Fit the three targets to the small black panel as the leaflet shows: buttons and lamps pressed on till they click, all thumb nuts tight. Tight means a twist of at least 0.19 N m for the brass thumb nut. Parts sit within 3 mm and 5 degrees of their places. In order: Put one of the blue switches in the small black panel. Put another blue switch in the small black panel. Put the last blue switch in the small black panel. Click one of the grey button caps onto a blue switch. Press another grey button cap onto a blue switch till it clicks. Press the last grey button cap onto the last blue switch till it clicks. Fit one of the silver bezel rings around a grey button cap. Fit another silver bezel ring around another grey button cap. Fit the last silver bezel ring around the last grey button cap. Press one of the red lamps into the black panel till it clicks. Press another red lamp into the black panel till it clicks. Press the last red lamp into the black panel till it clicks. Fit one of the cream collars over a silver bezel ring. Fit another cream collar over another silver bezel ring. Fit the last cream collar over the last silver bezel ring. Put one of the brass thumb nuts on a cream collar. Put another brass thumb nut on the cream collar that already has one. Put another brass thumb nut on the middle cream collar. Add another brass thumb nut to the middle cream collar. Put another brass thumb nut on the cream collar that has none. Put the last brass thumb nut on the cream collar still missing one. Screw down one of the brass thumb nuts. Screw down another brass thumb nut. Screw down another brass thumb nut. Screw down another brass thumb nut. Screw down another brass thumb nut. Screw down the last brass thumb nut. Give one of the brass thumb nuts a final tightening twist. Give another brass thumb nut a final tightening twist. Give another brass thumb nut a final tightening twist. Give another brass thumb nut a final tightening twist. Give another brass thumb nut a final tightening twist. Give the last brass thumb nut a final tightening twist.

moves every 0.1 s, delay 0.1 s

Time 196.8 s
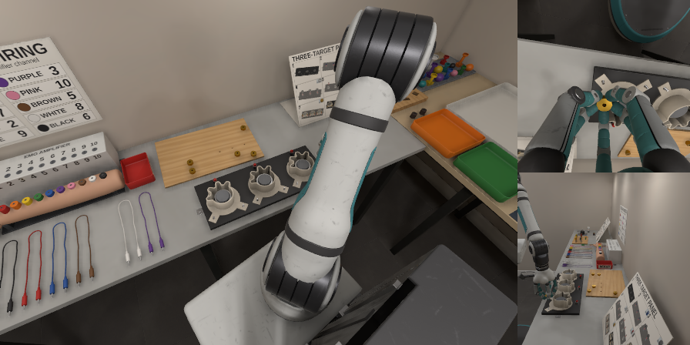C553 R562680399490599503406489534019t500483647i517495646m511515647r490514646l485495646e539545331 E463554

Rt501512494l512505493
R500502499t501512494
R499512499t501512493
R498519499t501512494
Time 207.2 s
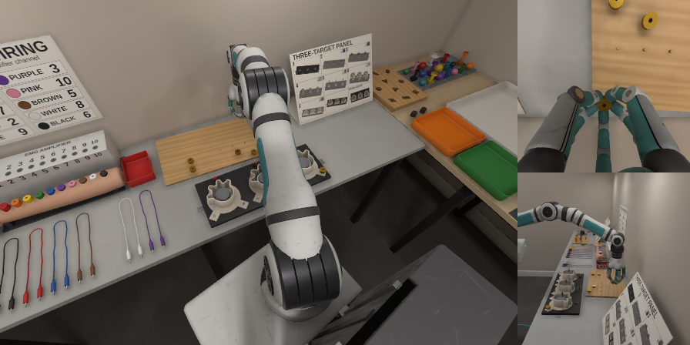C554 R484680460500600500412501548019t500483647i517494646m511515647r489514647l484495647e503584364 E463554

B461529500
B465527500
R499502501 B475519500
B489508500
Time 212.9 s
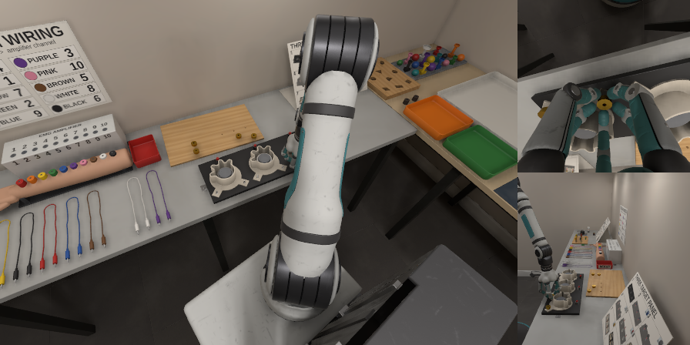C553 R537695412498599514428489568029t500478646i522493646m513519647r487519646l479493646e529551343 E463554

Rm501500500
Rm500499500
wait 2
R499487500
R496476503t500498500i502499500m501501500r499501500l498500500
R485475513499498500500
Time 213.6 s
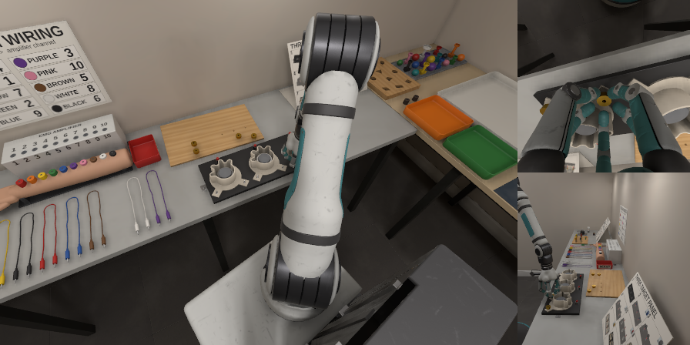C553 R536690413498599514428489568030t500477647i522493647m514519647r486519646l478493646e528549340 E463554

R472481524497496499500
R464490532497494499500
R462496534497493499500
R462499534496493499500
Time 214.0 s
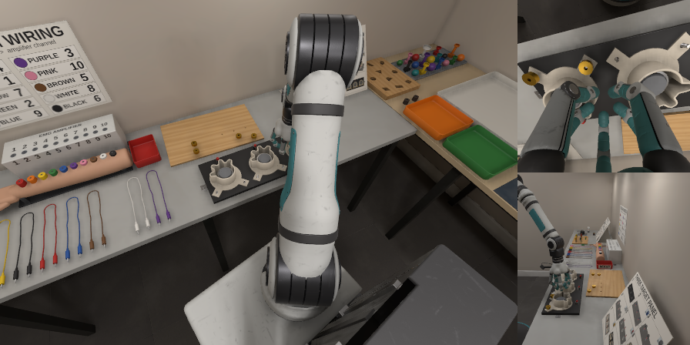C553 R522685425498600509422493562033t500476647i524492647m514520647r485520646l477493647e521552345 E463554

R461499534496493499500
R461499534497493499500
R463499533497493499500
R466500530498494500500
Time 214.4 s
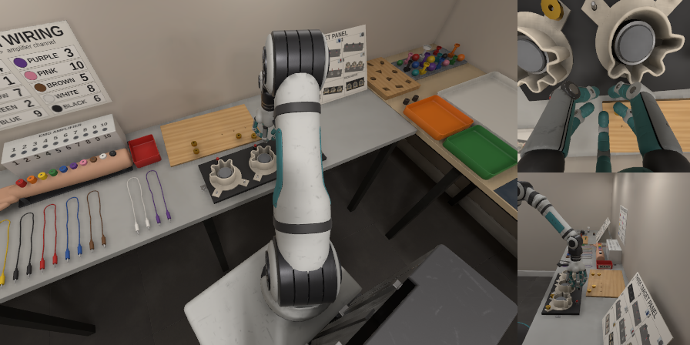C553 R504685442500600502415499553033t500476647i524492647m514520647r485520646l477493647e513563355 E463554

R470501526498495500500
R478502519498495500500
R486504513
R493503506500498500500
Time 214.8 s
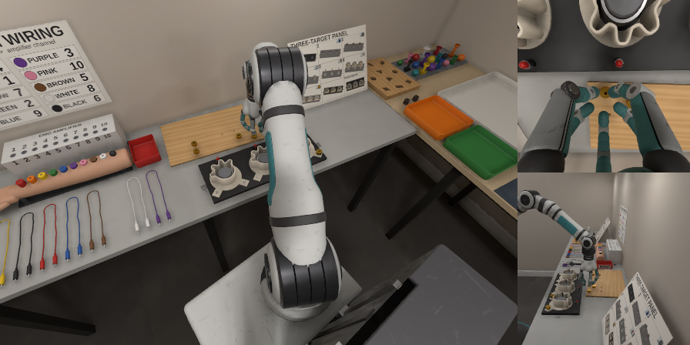C553 R496686449500600500413500549033t500476647i524492647m514520647r485520646l477493647e509573361 E463554

hold
hold
hold
R501507499
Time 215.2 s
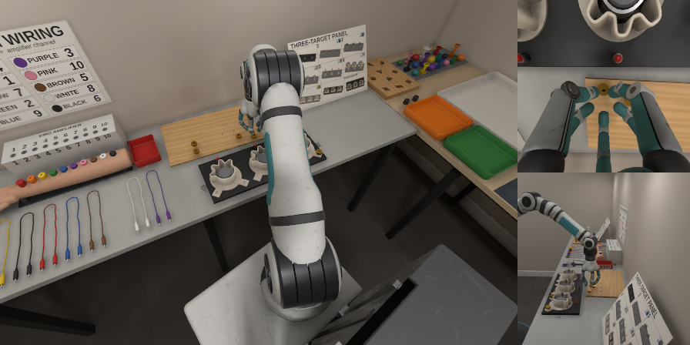C553 R495687449500600500412501548033t500476647i524492647m514520647r485520646l477493647e508573362 E463554

R501516499
R501522499
R501521499
R500516498
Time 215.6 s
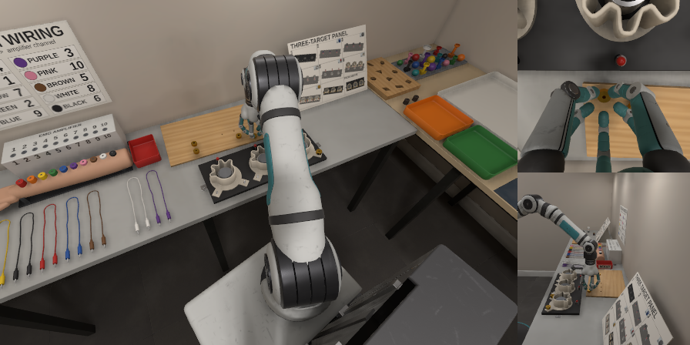C553 R495696449500600500412501548033t500476647i524492647m514520647r485520646l477493647e508578364 E463554

R500510499
hold
hold
hold
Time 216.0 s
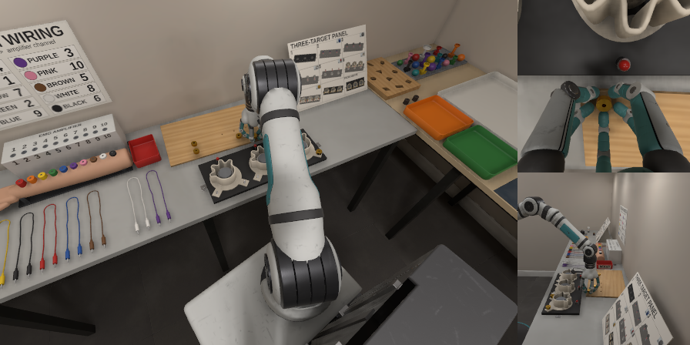C553 R495698449500600500412500548033t500476647i524492647m514520647r485520646l477493647e508579365 E463554

R500499499t500503500i497501500m498497500r502498500l503501500
Rt500507500i493502500m496494500r504495500l507502500
Rt500510500i490503500m494492500r506492500l510503500
Rt500505500i495502500m497496500r506492500l505501500
Rt500500499i495502500m499500500r503496500l505501500
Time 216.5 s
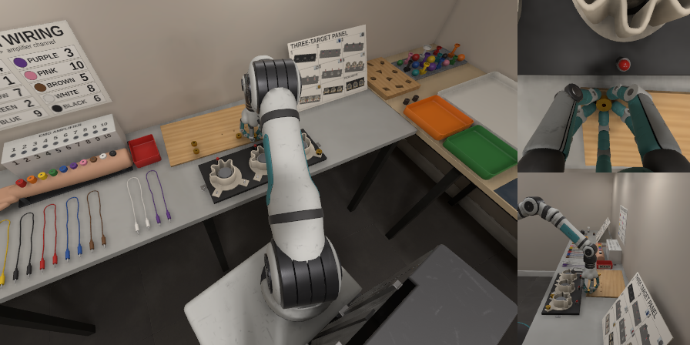C553 R495698449500600500412500548022t500482647i518494647m511515648r489516647l482495647e508579365 E463554

Rt500504498i495502498m496495497r502497498l504501498
Rt500509496i490503494m493490494r505492494l510503494
Rt500513494i485505490m490486491r508488491l515505491
Ri484505490m490486490r509487490l515505490
Ri485505491r509487491l515505491
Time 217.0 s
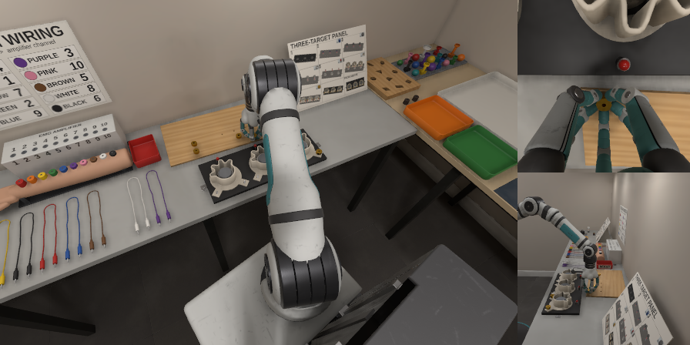C553 R495698449500600500412500548019t500483647i516495646m510514647r490515646l484495647e508579365 E463554

Rm491486491
Rr508488492
Rm492486492
R500491499
R500478499
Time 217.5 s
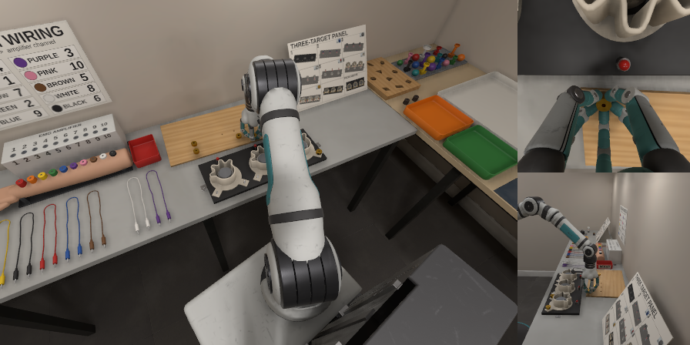C553 R495698449500600500412500548019t500483647i516494646m510514647r490515646l484495646e508579365 E463554

R505469492500500501500
R515467479500498502500
R523474466501496503500
R529486457501495503500
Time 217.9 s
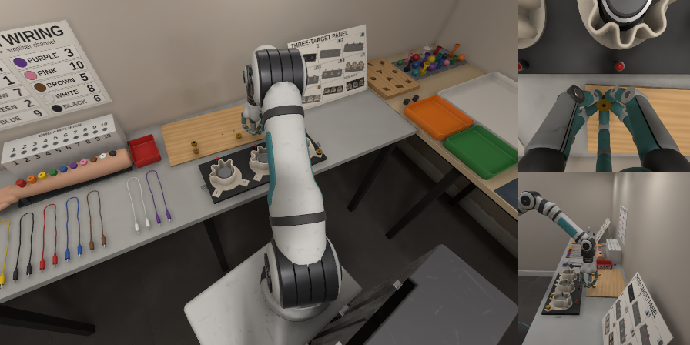C553 R499686444498600501411498546019t500483647i516494646m510514647r490515646l484495646e512565356 E463554

R531495453501495503500
R532498453501495503500m492486491r507487492
R531499454501496503500
R531500455501496502500
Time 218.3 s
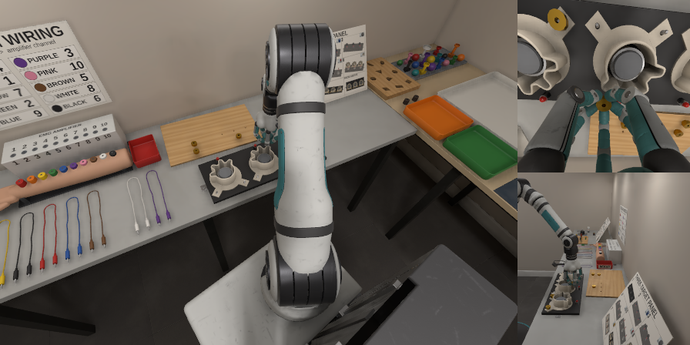C553 R512684424493600503408493539019t500483647i516494646m510514647r490515646l484495646e519552345 E463554

R528500459500496502500
R523501466500496502500
R516505476
R508508487500499500500
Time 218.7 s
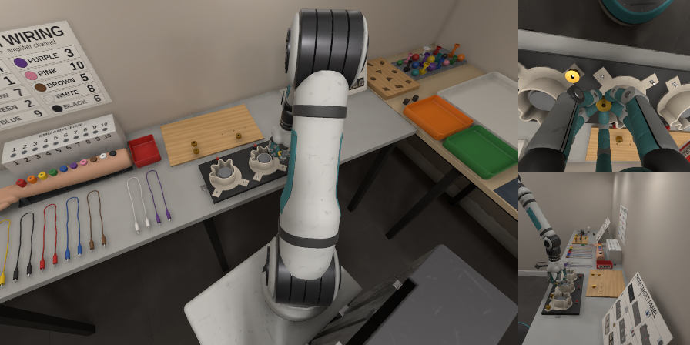C553 R523685409490599504407489534019t500482647i516494646m510514647r490515646l484495646e524547338 E463554

R503508495
hold
hold
hold
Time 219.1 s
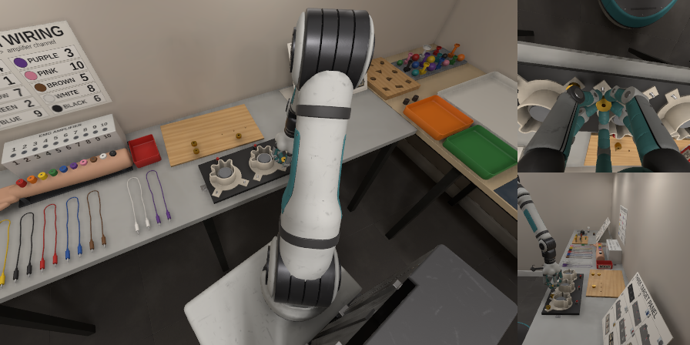C553 R524687406490599503406490534019t500482647i516494646m510514647r490515646l484495646e524547339 E463554

R499505500499500499500
R499512500499500498500
R500513500
R500509499i486506492m493486492r506487493
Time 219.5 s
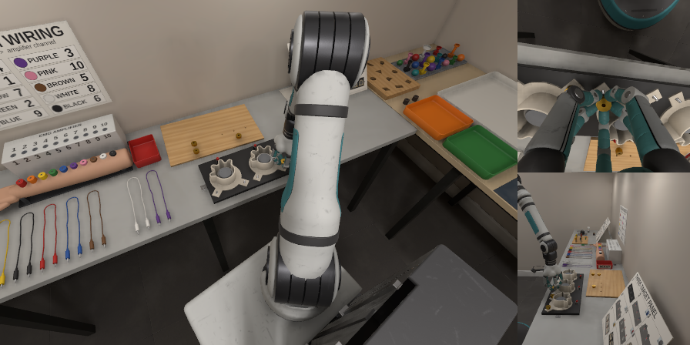C553 R524692406492600502406492534019t500482647i516494646m510514647r490515646l484495646e524549342 E463554

R500506499
R500505499
R500505499
R500504499
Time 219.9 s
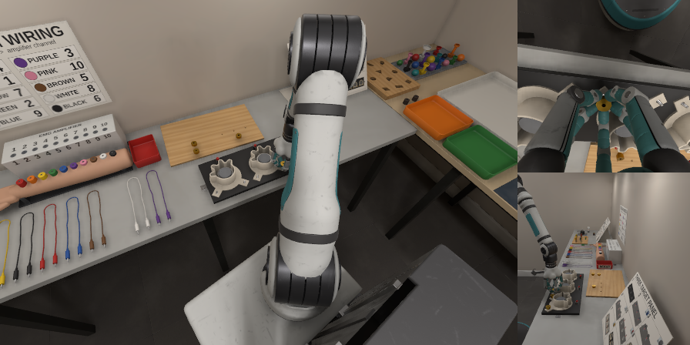C553 R524694407492600502406492534019t500482647i516495647m510514647r490514646l484495646e524551344 E463554

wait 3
Rt500506497i493503496m496492496r503493496l507503496
Rt500501500i499500500m500499500r500499500l501500500
Rt500499500i501500500m500501500r500501500l499500500
R500500499m500501500r500501500
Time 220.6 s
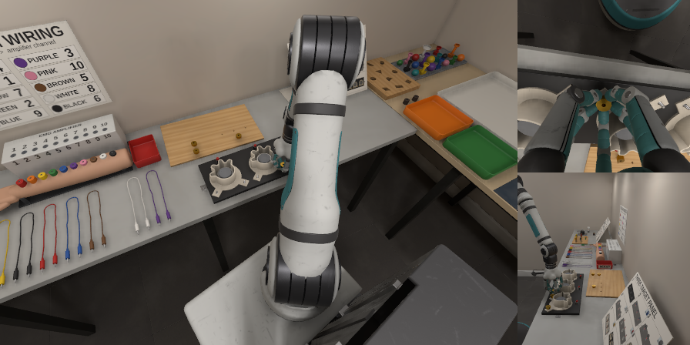C553 R524695407492600502406492534021t500481647i517494647m511515647r489515647l483494647e524551344 E463554

Rt500499499i501500499m501501499r499501499l499500499
hold
Rt500496499i504499499m503503499r497503499l496499499
Rt500496500r498503500
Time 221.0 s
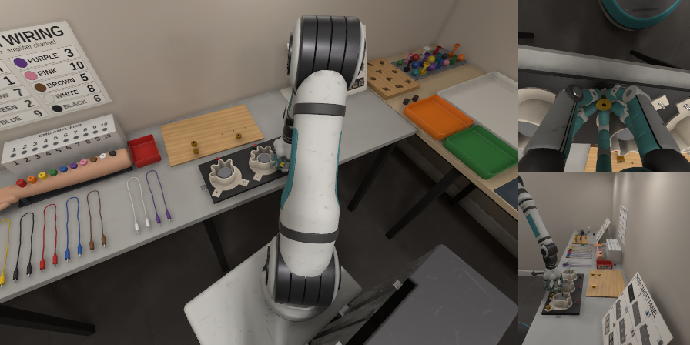C553 R524695406492600502406492534024t500480647i518494646m512516647r488516646l482494646e524551344 E463554

Rt500497500i503499500r498502500l497499500
Rr500500501
hold
hold
R501486499
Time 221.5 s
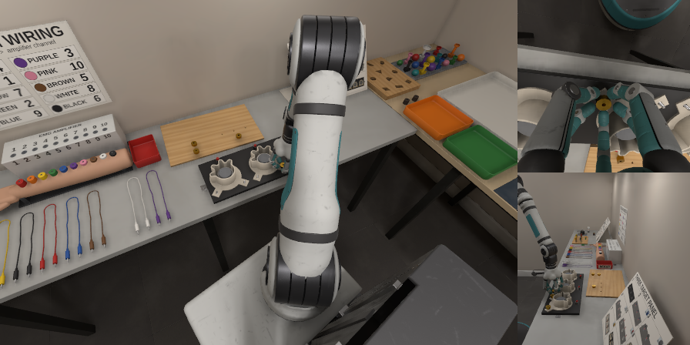C553 R524695406492600502406492534031t500477647i521493646m514519646r487518647l479493646e524551344 E463554

R499474501t500499500i502500500m500501500r499502500l498499500
R489470510500501499500
R477474520499502499500
R469483529499503499500
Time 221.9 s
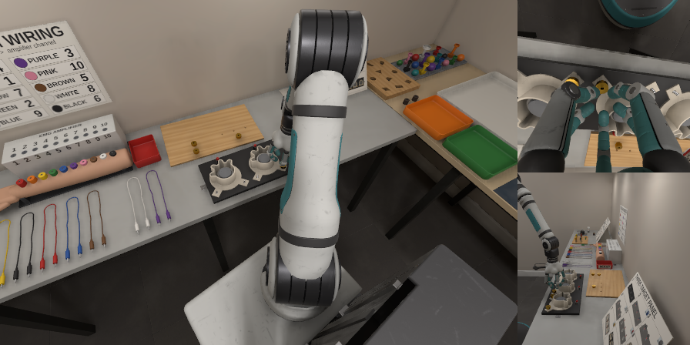C553 R519684411493600502407493535033t500476647i523493646m514520646r486520647l477492646e521548340 E463554

R465493533499504498500
R463499534499503498500
R462499534500503499500
R463499534500504499500
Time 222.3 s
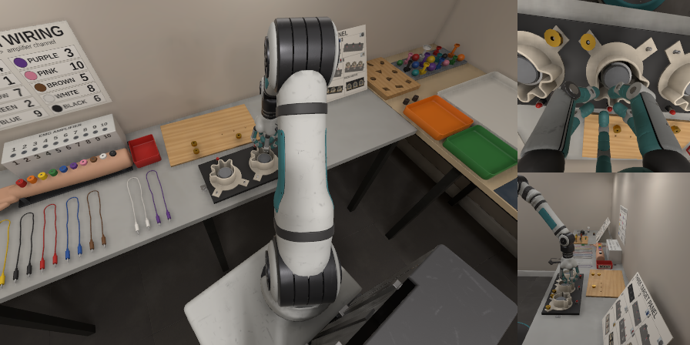C553 R504683426496600501408496540033t500476647i523493646m514520646r486520647l477492646e514554347 E463554

R463499534500504499500
R463500534500503499500
R464500534500503498500
R467501531500503498500
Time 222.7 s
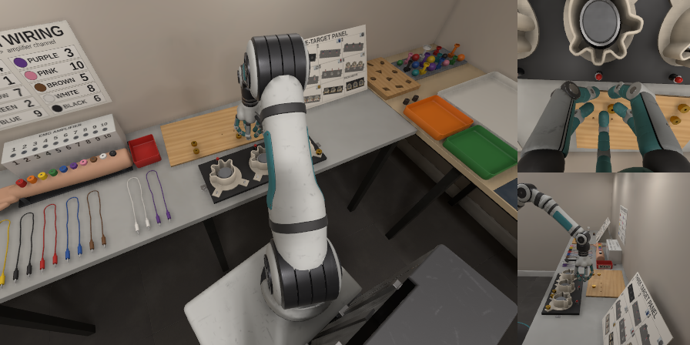C553 R486683443499600500411499545033t500476647i523493646m514520646r486520647l477492646e506566356 E463554

R472502525500503499500
R482507517
R490510509501502500500
R496507503
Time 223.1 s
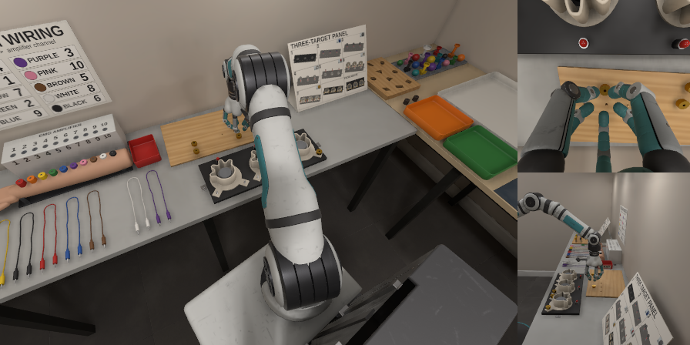C553 R479686449500600499412500548033t500476647i523493646m514520646r486520647l477492646e501576361 E463554

hold
hold
R501508499
R501517499
